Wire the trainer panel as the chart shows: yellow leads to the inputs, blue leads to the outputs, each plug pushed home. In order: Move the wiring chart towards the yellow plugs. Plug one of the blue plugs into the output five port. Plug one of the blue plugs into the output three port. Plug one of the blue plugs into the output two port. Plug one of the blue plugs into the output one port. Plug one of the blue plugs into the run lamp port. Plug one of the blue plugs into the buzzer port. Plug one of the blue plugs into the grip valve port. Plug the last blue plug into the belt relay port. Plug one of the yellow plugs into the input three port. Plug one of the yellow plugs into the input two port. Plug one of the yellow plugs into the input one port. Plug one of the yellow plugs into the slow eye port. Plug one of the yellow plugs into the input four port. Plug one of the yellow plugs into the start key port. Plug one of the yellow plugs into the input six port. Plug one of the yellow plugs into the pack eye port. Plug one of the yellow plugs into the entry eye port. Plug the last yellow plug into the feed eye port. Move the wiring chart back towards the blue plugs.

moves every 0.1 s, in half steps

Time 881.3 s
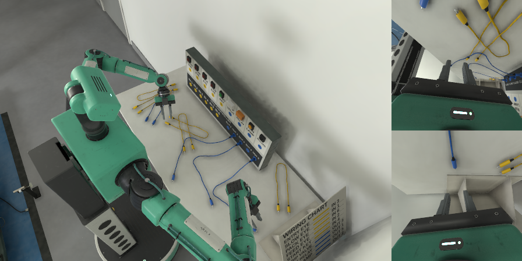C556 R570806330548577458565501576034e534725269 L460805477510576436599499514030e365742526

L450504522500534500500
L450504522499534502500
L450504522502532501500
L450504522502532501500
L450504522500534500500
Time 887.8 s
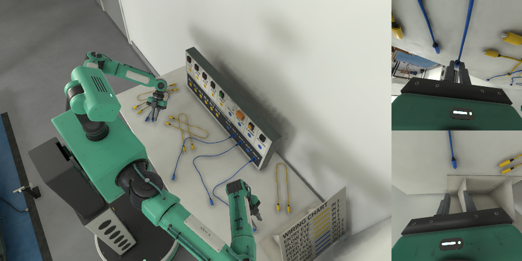C556 R570806330548577458565501576034e534725269 L438822487477577440593500464013e364745525

L511436474500484500500
L514440464500478500500
L517448454500472500500e485480503
L519452451498470499500
L522454450498468499500
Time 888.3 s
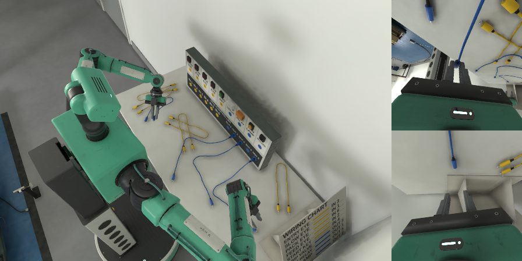C556 R570806330548577458565501576034e534726269 L442807477490577437599500484013e359740526

L522456450498468499500
L520456449500468500500
L520456449500468500500
L522458450498466499500
L526460455498466499500
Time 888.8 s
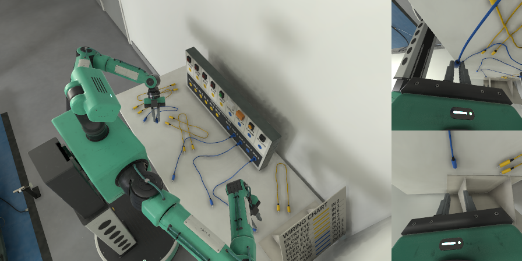C556 R570806330548577458565501576034e534726269 L448796464509577437599500514013e355738525

L530462460500468500500e510488503
L534466464500468500500
L540472470498468499500
L545476475498468499500
L545478478500468500500
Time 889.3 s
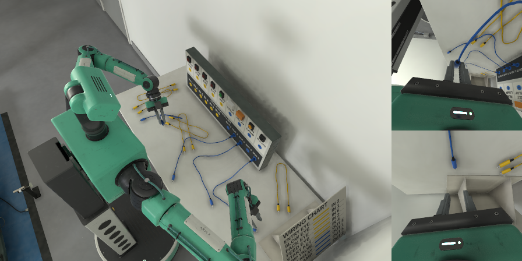C556 R570806330548577458565501576034e534725269 L457788456525577441592500540013e360736526

L546480480500468500500
L546480480501468498500
L546480480501466498500e543494506
L544482479500466500500
L544480479500468500500
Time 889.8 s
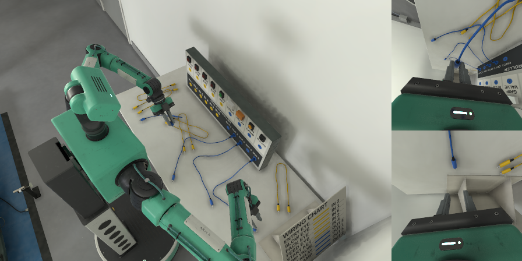C556 R570806330548577458565501576034e534725269 L471783450543577453574500567013e370736528

L544480479500468500500
L544480479500468500500
L543480481500468500500
L543478481500466500500
L543478481501466498500
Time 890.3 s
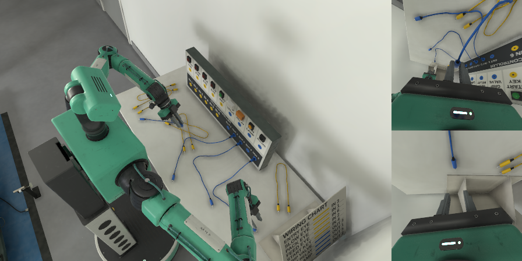C556 R570806330548577458565501576034e534725269 L484778445554577467551501586013e386738527

L542480483501468498500
L542486487498468499500e568508486
L543496493498466499500
L542510499501466498500
L541524505500468500500
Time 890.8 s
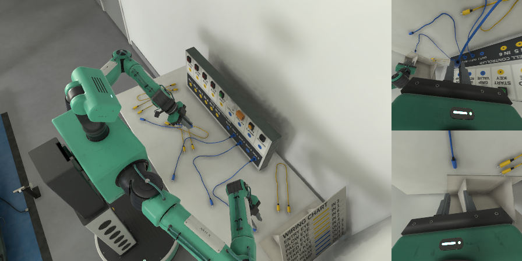C556 R570806330548577458565501576034e534726269 L496776442562577485523500597013e404742523

L541538512500468500500
L541546517500468500500
L540550519501468498500
L539550520501466498500
L539550520500466500500e536536470
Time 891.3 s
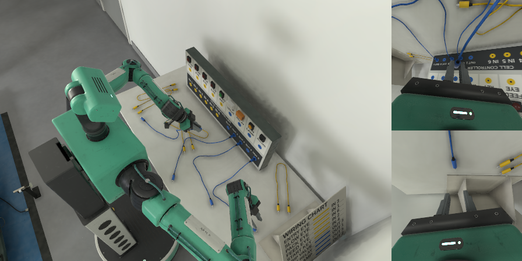C556 R570806330548577458565501576034e534726269 L508788447564577504493500600013e414753517

L540550519500468500500
L538552518500468500500
L537552519500468500500
L538548522501468498500
L538548522501470498500e534528464
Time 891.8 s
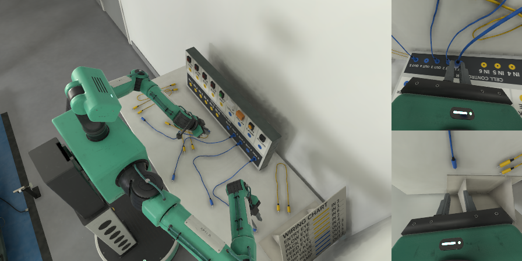C556 R570806330548577458565501576034e534725269 L519802452560577523464500593013e423762508

L541548521500472500500
L544546523500476500500
L549542528500482500500
L549536531500490500500e524508475
L545528530501496498500
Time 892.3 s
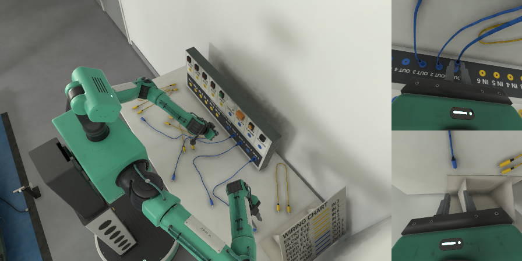C556 R570806330548577458565501576034e534725269 L532815459554577534447500585013e430768500

L538518526501498498500
L524510518
L515502511
L506498506
hold
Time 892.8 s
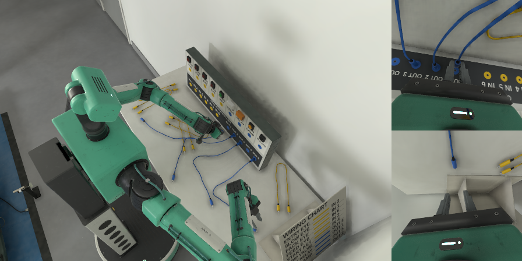C556 R570806330548577458565501576034e534725269 L538818463554577535446500584013e433768497

hold
hold
hold
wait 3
L498496503
L501496505
